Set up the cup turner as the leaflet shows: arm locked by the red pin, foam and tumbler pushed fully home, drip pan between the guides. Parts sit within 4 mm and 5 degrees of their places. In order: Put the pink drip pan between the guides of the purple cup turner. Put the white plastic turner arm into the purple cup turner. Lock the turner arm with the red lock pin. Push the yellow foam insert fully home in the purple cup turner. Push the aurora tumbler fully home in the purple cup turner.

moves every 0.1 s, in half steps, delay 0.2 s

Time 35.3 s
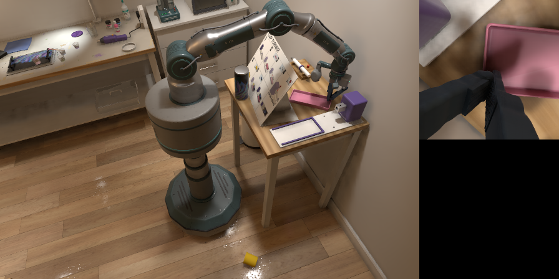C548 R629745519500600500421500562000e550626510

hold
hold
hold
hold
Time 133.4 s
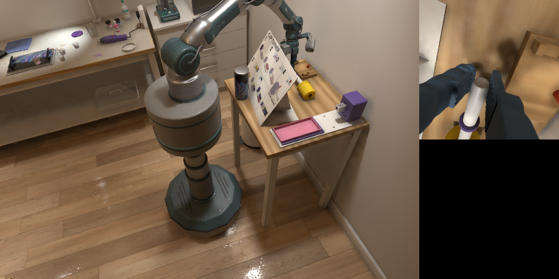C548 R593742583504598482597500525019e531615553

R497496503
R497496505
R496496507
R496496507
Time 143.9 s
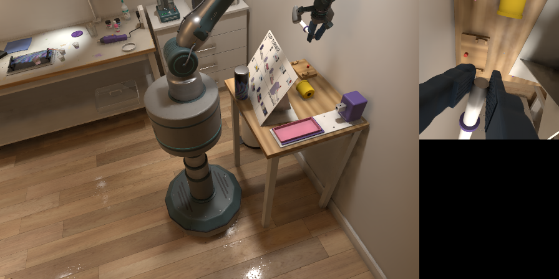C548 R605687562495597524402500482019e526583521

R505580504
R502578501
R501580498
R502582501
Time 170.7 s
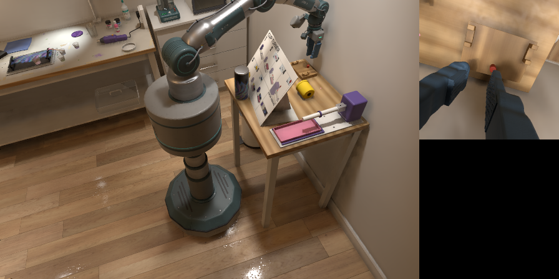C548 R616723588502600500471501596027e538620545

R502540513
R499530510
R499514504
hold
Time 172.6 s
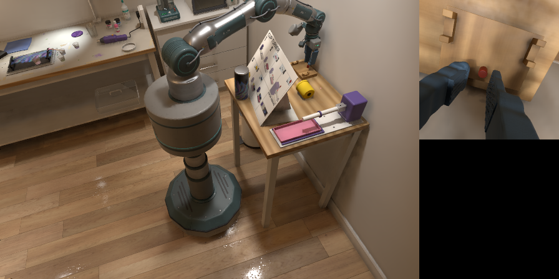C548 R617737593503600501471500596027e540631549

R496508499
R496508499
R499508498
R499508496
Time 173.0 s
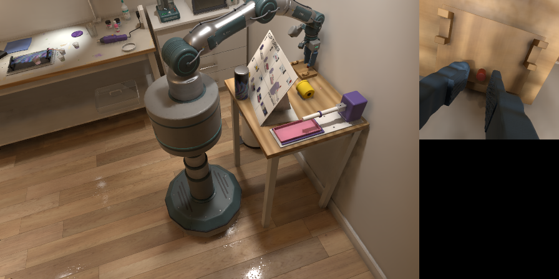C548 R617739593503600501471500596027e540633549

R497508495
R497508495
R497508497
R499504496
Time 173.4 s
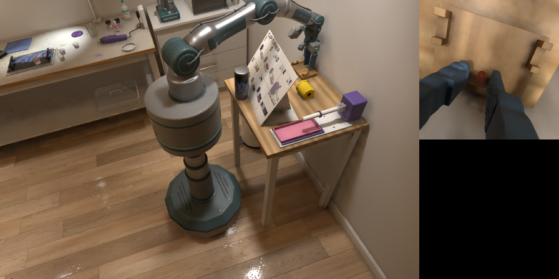C548 R617741593503600501471500596027e540634549

R499502496
hold
R497498497
hold
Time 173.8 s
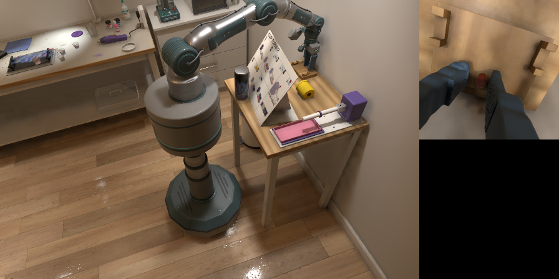C548 R617743593503600501471500596027e541636549

R497498497
hold
R496500499
hold
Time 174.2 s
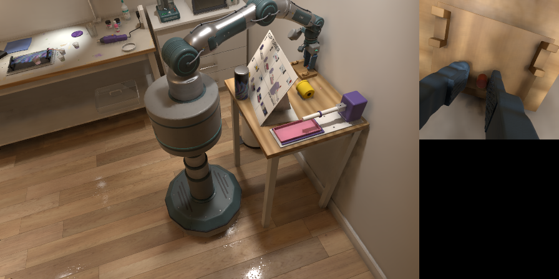C548 R617743592503600501471500596027e541636549

R498500499
R499498498
hold
R497498497
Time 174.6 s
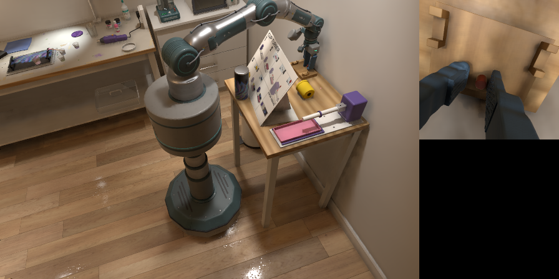C548 R617744593503600501471500596027e541636549

hold
hold
R499498498
hold
R499500498
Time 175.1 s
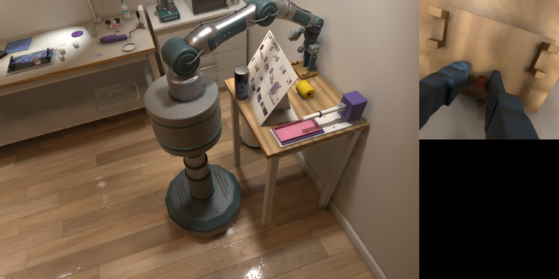C548 R617744593503600501471500596027e541636549

hold
R499496498
hold
hold
hold
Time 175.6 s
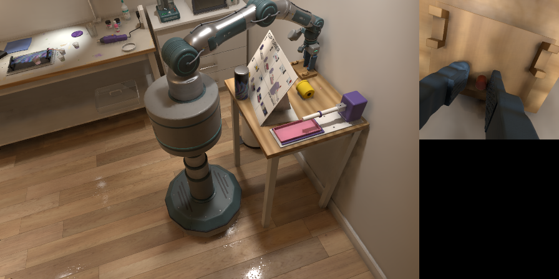C548 R617744593503600501471500596027e541637549

hold
hold
R497498497500500500492
R497498495
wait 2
R497498495
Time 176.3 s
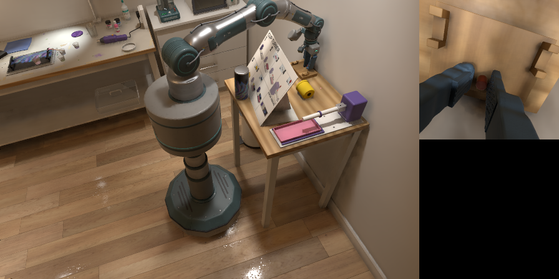C548 R617744592503600501471500596019e541636549

hold
hold
hold
R499498498500500500481
hold
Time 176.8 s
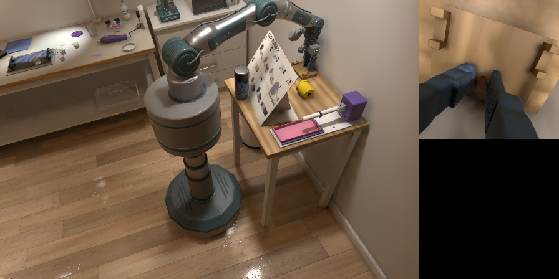C548 R617744592503600501471500596019e541636549

hold
hold
hold
hold
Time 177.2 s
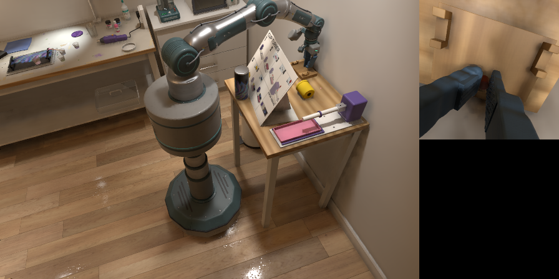C548 R617743592503600501471500596010e541636549

hold
hold
hold
hold
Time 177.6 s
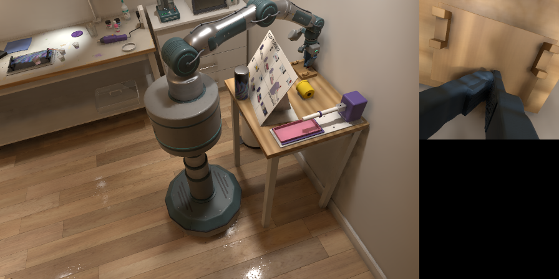C548 R617744592503600500471500596000e541637549

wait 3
R497498497
R497496497
R496492499
R498488499
R498484499
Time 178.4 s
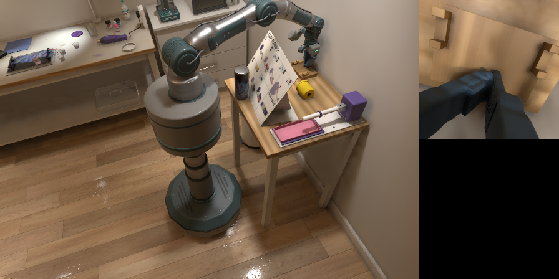C548 R617744592503600501471500596000e541636549

R499484498
R499486498
hold
hold
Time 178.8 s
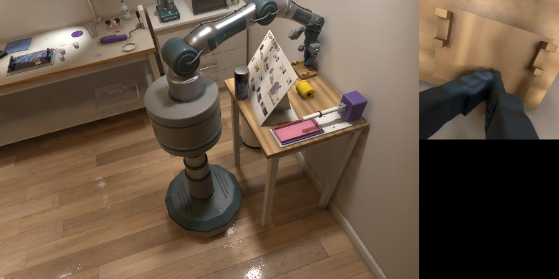C548 R617742592503600501471500596000e541635549

hold
R497488497500500500524
R497478497
R498462499
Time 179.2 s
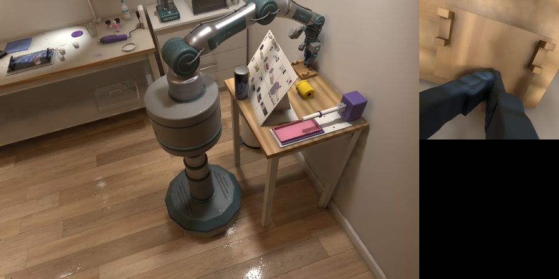C548 R617741592503600501471500596000e541634549

R497450503
R489432507
R483420509
R477416514
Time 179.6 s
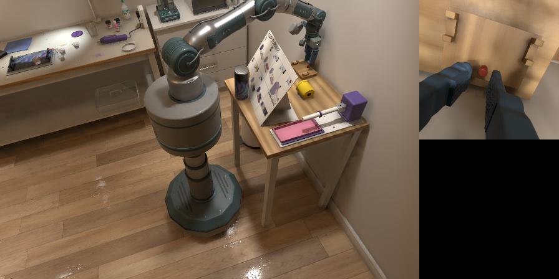C548 R617733593503600501471500596024e540630548

R476424518
R478440518
R481456513
R488476507
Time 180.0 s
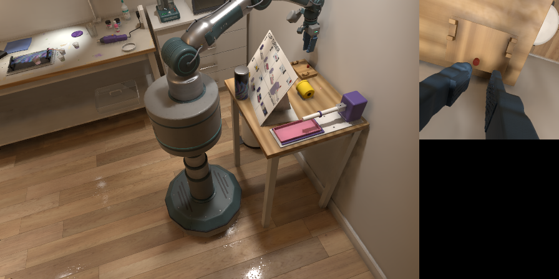C548 R613717596503600501471500596024e535618549

R494490500
hold
hold
E501503
E504519
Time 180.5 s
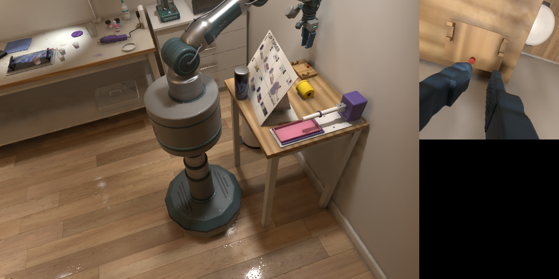C548 R611713598503600500471501596024e533614549

E510546
E516572
E519582
E516569
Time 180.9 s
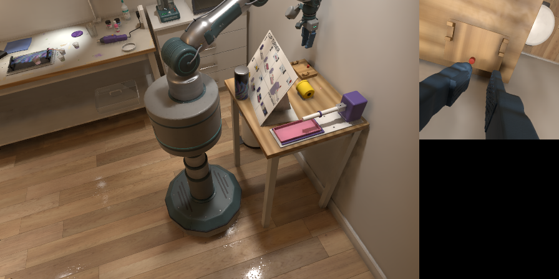C548 R611713598503600500471500596024e533614549

hold
hold
hold
hold
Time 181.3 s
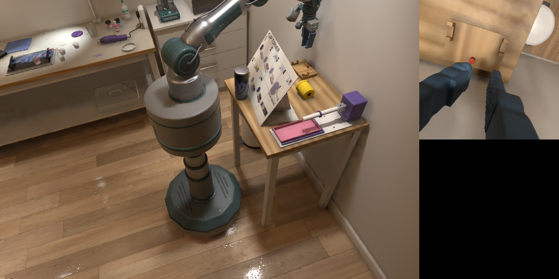C548 R611713598503600500471500596024e533614549

hold
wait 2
B500502500
B500509500
B500520500
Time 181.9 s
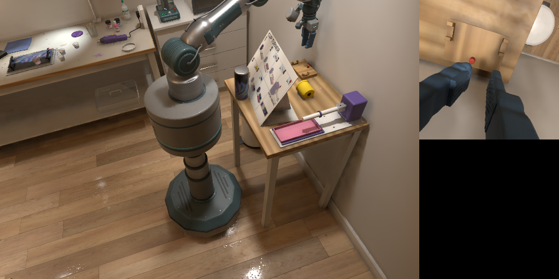C548 R611713598503600500471500596024e533614549

B500532500
B500542499
B499551499
B499559499
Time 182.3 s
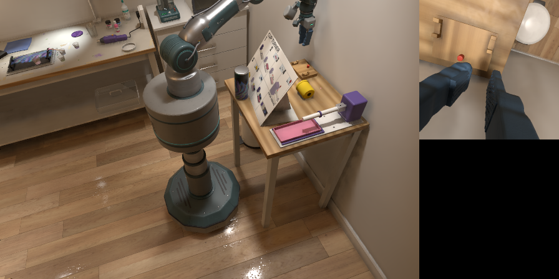C548 R608713607503600501471500596024e531614556

B499565500
B500568500
B500569500
R499496498 B499569499
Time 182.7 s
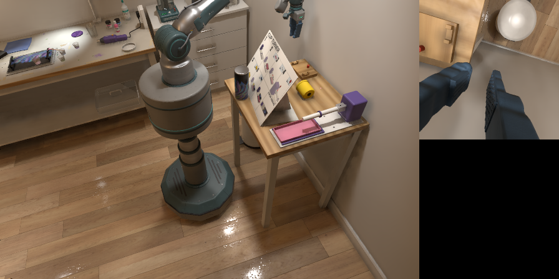C548 R599713630503600501471500596024e523614578

B499567499
B499562499
B500555500
B500547500
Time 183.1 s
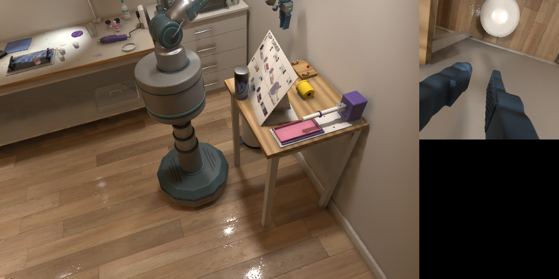C548 R589713657503600500471501596024e513614605

B500538500
B500527500
B500515500
hold
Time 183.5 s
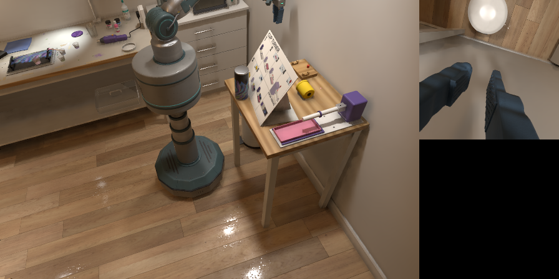C548 R583713674503600500471501596024e506614624

hold
hold
hold
hold
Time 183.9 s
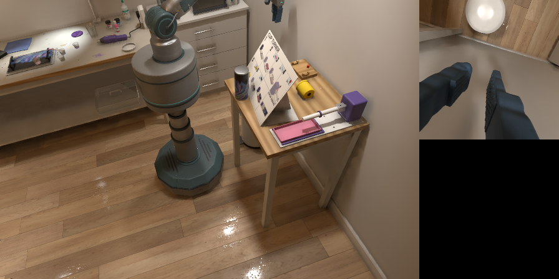C548 R583713675503600501472500596024e505614628

hold
hold
hold
R497502497
R497512497e504526501
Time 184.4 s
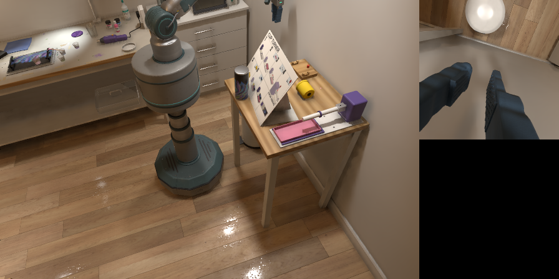C548 R583713676503600500471500596024e505614628

R499524498e504540501
R499536498e504552501
R499544498e506556502
R497554497e505562504
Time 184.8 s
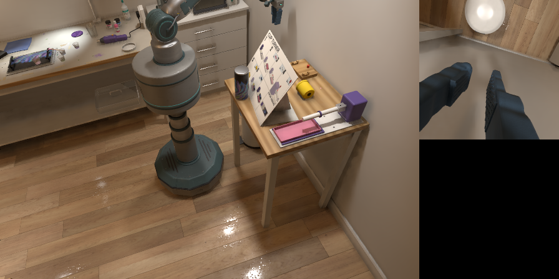C548 R583717676503600500471500596024e505618628

R499548498e506558502
R499540498e504554501
R499538498e504552501
R497538497e504552501
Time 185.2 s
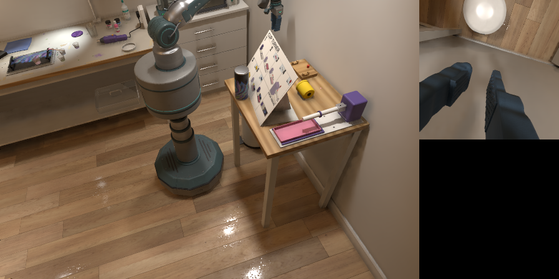C548 R583728676503600500471500596024e505627628

R497538497e504552501
R497540497e504554501
R499542498e504556501
R499540498e504556501
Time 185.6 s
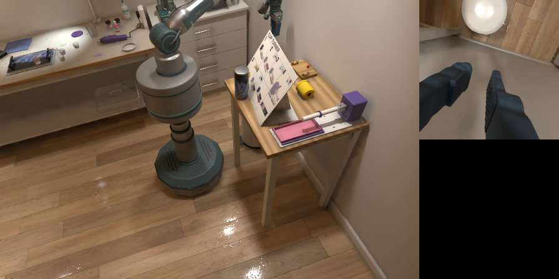C548 R583737676503600500471500596024e505636628

R499540498e504554501
R499538498e504552501
R499536498e504550501
R497538497e504552501
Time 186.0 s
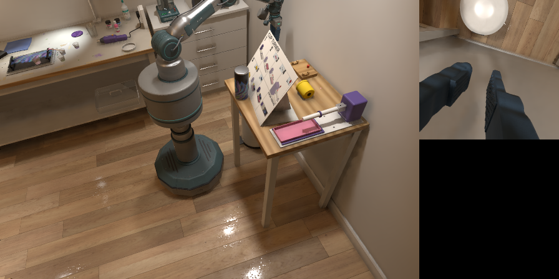C548 R583746676503600500471500596024e505646628

R497542497e504554501
R499542498e504556501
R499536498e504552501
R499528498e502548501
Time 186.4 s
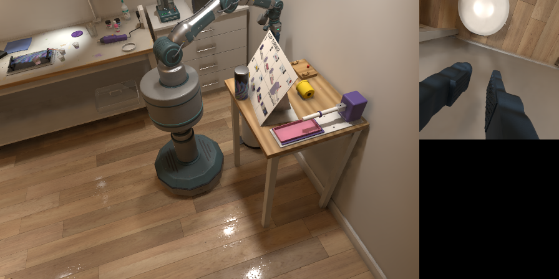C548 R582755676503600500471500596024e505654628

R499516498e502534501
hold
hold
hold
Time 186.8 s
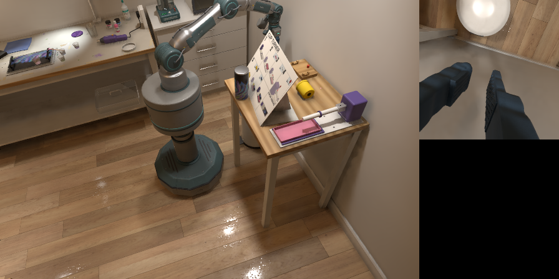C548 R583761676503600500471500596024e505662628

hold
hold
R499494489496494499504
R502490478490488499500
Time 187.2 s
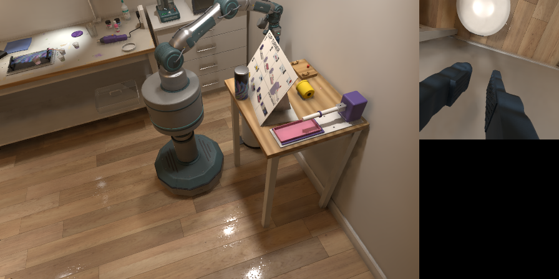C548 R583761676503600500471500596024e505662628

R504486466486482498500
R507484458482476498500
R507480454478474497500
R506480453477474498500
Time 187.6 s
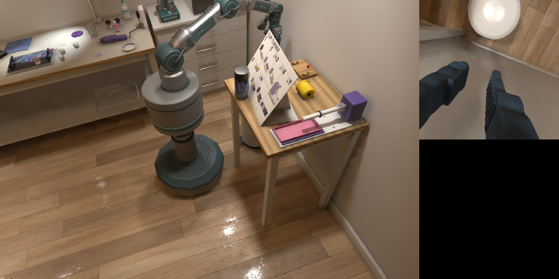C548 R584759671504600493462508592028e505661628

R508480452477472498500
R510482450477472497500
R509480449477474498500
R508478451476476500500
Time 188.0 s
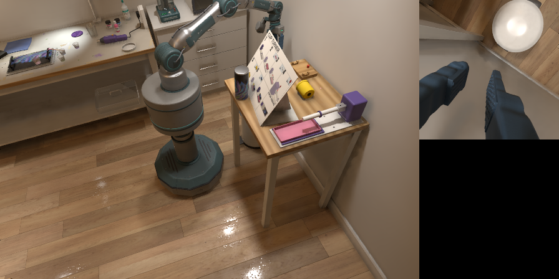C548 R586755661509597479445522580028e504659627

R509478451476476504500
R510480454475476505500
R511480454475476505500
R510480453475476504500
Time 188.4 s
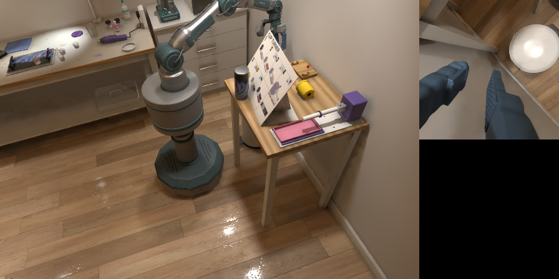C548 R588751651513593465431534564028e504658627

R511480453476476505500
R511480453475476506500
R512480453475478506500
R514480455474478507500
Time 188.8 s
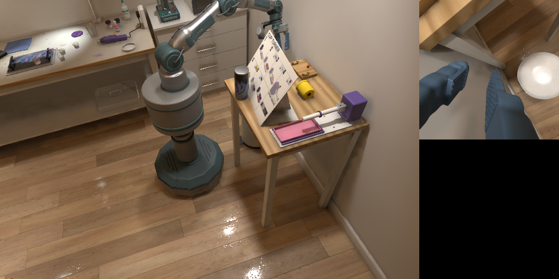C548 R591748642517586452420540544028e504657626

R514478455473480509500
R513478456472480511500
R513476456472480511500
R513476454475480511500
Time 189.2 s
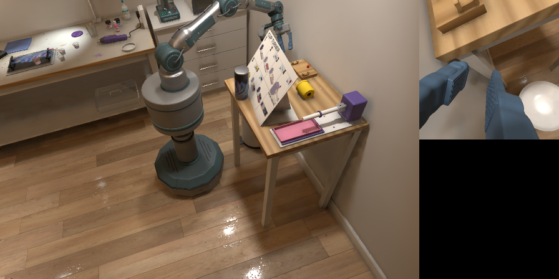C548 R594744633520577440412541523028e505658626

R517476455475482511500
R518476453473482512500
R517478455471482512500
R516478457472482513500
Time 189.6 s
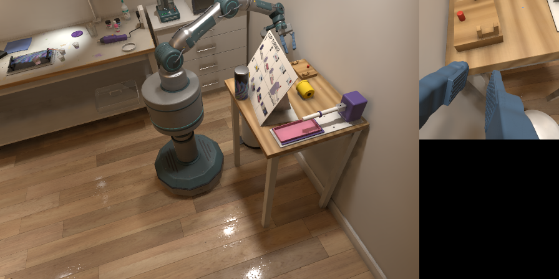C548 R598739624524567430407536503028e506660625

R515476457473486515500
R515474457473488515500
R516472456473488515500
R517474456472486515500
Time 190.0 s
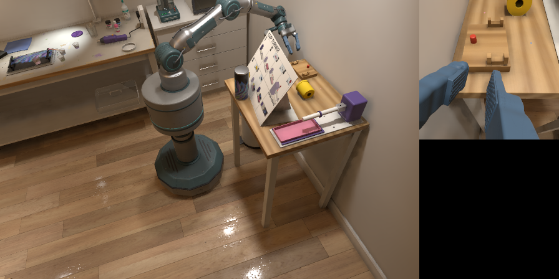C548 R601735615526555421404524486028e507662624

R517474456472486515500
R516476459472488515500
R514478467476490512500
R509486477483492510500
